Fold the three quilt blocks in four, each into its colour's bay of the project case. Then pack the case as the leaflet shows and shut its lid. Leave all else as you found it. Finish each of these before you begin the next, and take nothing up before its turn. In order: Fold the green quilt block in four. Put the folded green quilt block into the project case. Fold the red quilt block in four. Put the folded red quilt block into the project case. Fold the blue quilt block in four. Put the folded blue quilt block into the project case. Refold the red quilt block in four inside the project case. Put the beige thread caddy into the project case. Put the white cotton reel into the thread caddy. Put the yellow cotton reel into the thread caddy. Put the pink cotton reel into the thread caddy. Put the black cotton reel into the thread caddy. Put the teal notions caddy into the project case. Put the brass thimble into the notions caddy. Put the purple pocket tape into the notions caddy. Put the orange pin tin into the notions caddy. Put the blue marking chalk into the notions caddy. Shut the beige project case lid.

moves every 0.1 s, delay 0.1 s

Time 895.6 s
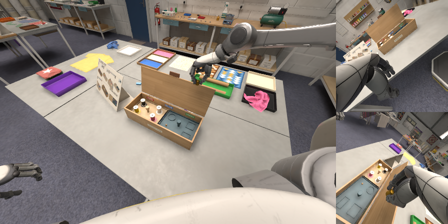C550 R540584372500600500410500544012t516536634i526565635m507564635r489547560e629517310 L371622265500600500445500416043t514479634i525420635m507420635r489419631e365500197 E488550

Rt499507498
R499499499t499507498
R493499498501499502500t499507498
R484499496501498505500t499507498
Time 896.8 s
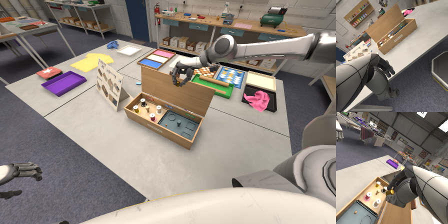C550 R513584369473596502411474539012t516536634i526565635m507564635r489547560e624525319 L372622265500600500445500416043t514479634i525420635m507420635r489419631e365500197 E488550

R469504497500504510500t499507498
R469507499500506509500t499507498
R471512499500508508500t499507498
R474517499499510506500t499507498i499496499
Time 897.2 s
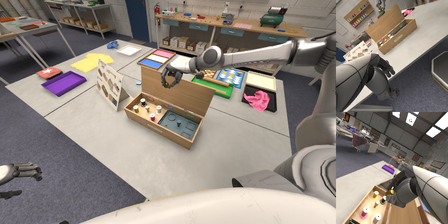C550 R499587368460592504419463545012t516536634i526565635m507564635r489547560e618528325 L372622265500600500445500416043t514479634i525420635m507420635r489419631e365500197 E488550

R480522499498511502500t499507498e466476518
R486526498498511499500t499507498e467476516
R493530498498511496500t499507498e467483515
R497530497498511494500t499507498e469491514
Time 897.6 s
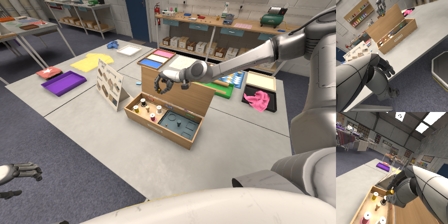C550 R490597368459591507427463558012t516536634i526565635m507564635r489547560e606521332 L372622264500600500445500416043t514479634i525420635m507420635r489419631e365500197 E488550

R501531495498510492500t499507498e474494512
R504531492498508491500t499507498e474496511
R507531490498507490500t499507498e476498510
R508530488498506489500t499507498e481502509
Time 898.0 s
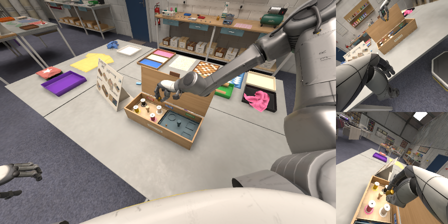C550 R491610366470595508432473568012t516536634i526565635m507564635r489547560e595518337 L372622264500600500445500416043t514479634i525420635m507420635r489419631e365500197 E488550

R510528486497505489500t499507498e484506508
R512526485497504489500t499507498e487507507
R513524483498503488500t499507498e489509506
R513525483498503488500t499507498e491514506
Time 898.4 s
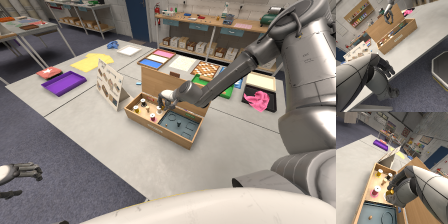C550 R495623361486599505434487574012t516536634i526565635m507564635r489547560e589521340 L372622264500600500445500416043t514479634i525420635m507420635r489419631e365500197 E488550

R509525488498502491500t499507498e493518507
R504527495498501495500t499507498e495525507
R502530499t499507498e500535505
R501532500t499507498
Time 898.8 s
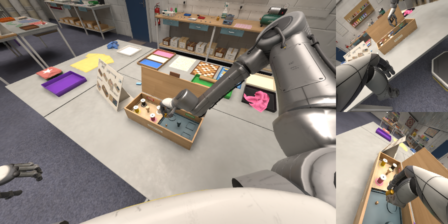C550 R499635357498600502435497576012t516536634i526565635m507564635r489547560e586529343 L372622265500600500445500416043t514479634i525420635m507420635r489419631e365500197 E488550

R502532501501500500500t499507498
R501533500t499507498
R501530500t499507498
R501522501t499507498e497521501
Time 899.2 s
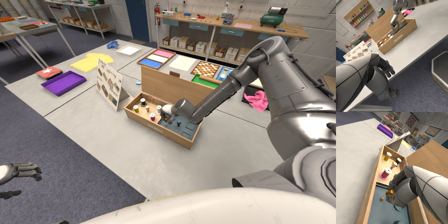C550 R499649357498600502435497576012t516536634i526565635m507564635r489547560e586543344 L372621264500600500445500416043t514479634i525420635m507420635r489419631e366500197 E488550

R500512500t499507498e496510501
Rt499507498
Rt499507498
Rt499507498
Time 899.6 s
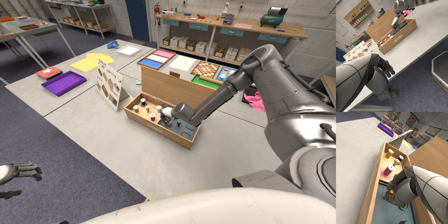C550 R498654358498600503435497576012t516536634i526565635m507564635r489547560e585549345 L372622264500600500445500416043t514479634i525420635m507420635r489419631e366500197 E488550

Rt499507498
Rt499507498
R502499500t499507498
R502499501t499507498
R502499500t499507498
Rt499507498
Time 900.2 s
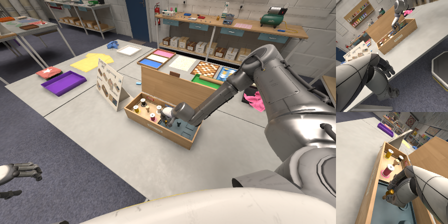C550 R499654358498600503435497576012t516536634i526565635m507564635r489547560e585549344 L372622264500600500445500416043t514479634i525420635m507420635r489419631e365500197 E488550

Rt499507498
Rt499507498
R501500499t499507498
R501502499t499507498
R501504499t499507498
R502506499t498507498
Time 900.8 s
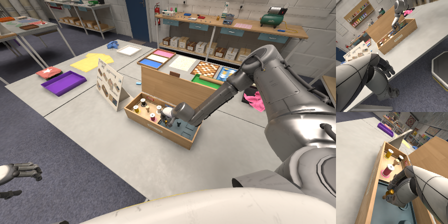C550 R499654358498600503435497576012t516536634i526565635m507564635r489547560e586549344 L372622264500600500445500416043t514479634i525420635m507420635r489419631e365500197 E488550

R502507499t498507498
R502507499t498507498
R501507500t498507498
R501507500t498507498
